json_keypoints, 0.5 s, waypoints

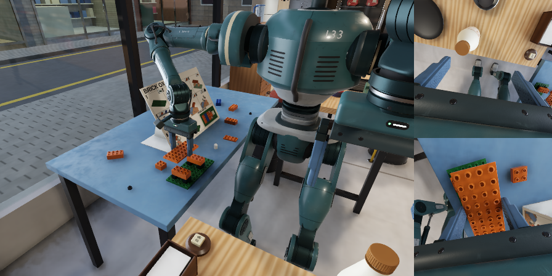R 234 -332 105, 0 0 -100, -4 -100 0, 63. L 512 169 360, 0 0 -100, 0 -100 0, 110. Base. Camera 818 111 575, -75 -43 -50, -50 86 0
{"right": {"points": [233.4, -331.8, 225.2, 235.4, -290.6, 105.2, 232.2, -373.3, 105.3]}, "left": {"points": [512.2, 168.6, 480.1, 512.2, 103.6, 360.0, 512.2, 233.6, 360.1]}, "base": [0.0, 0.0, 0.000]}

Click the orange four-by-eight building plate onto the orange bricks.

{"right": {"points": [219.6, -308.0, 188.8, 220.1, -271.7, 68.8, 219.9, -344.6, 68.9]}, "left": {"points": [512.0, 168.4, 480.1, 512.0, 103.4, 360.1, 512.0, 233.4, 360.1]}}
